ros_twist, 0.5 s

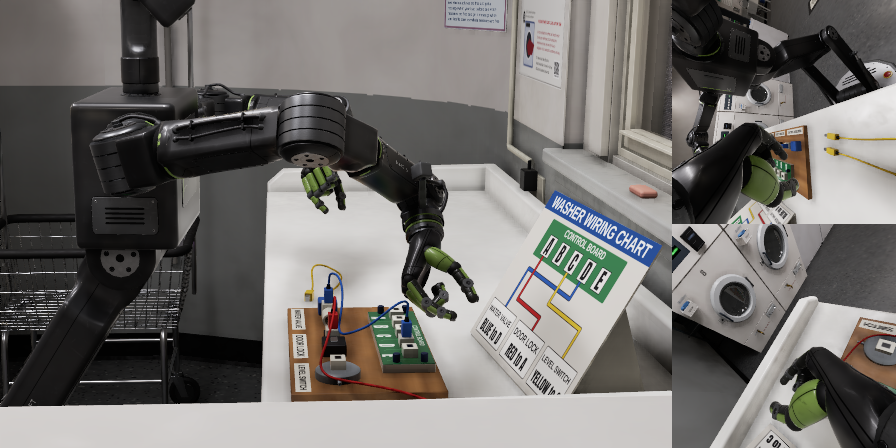R 540 -313 1018, 67 -58 -47, -74 -47 -48, 15, tips 15 25 124, 15 68 125, 7 43 74, -10 40 66, -21 39 60. L 344 320 1033, 40 -41 -82, 72 69 0, 17, tips 15 -24 125, 15 -70 126, 7 -43 74, -10 -40 66, -22 -39 59. Base. Camera 376 -1820 1478, -1 98 -22, 100 1 0

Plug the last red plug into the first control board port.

right_twist: {linear: {x: 0.000, y: -0.032, z: -0.025}, angular: {x: -0.12, y: 0.69, z: 0.40}}
right_gripper: {position: 0.015}
right_thumb: {thumb_x: 0.000, thumb_y: 0.000, thumb_z: 0.000}
right_index: {index_x: 0.000, index_y: 0.000, index_z: 0.000}
right_middle: {middle_x: 0.000, middle_y: 0.000, middle_z: 0.000}
right_ring: {ring_x: 0.000, ring_y: 0.000, ring_z: 0.000}
right_little: {little_x: 0.000, little_y: 0.000, little_z: 0.000}
left_twist: {linear: {x: 0.000, y: 0.000, z: 0.000}, angular: {x: 0.00, y: 0.00, z: 0.00}}
left_gripper: {position: 0.017}
left_thumb: {thumb_x: 0.000, thumb_y: 0.000, thumb_z: 0.000}
left_index: {index_x: 0.000, index_y: 0.000, index_z: 0.000}
left_middle: {middle_x: 0.000, middle_y: 0.000, middle_z: 0.000}
left_ring: {ring_x: 0.000, ring_y: 0.000, ring_z: 0.000}
left_little: {little_x: 0.000, little_y: 0.000, little_z: 0.000}
cmd_vel: {linear: {x: 0.000, y: 0.000}, angular: {z: 0.000}}
